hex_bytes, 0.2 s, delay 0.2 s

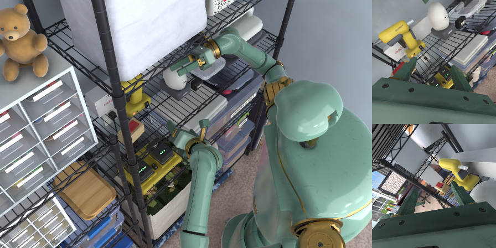R -18 838 851, -85 21 -48, -31 53 79, 78. L -4 943 682, -35 41 84, 80 59 4, 80. Camera 2004, 1 80 60, 100 -1 0

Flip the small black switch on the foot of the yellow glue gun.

done
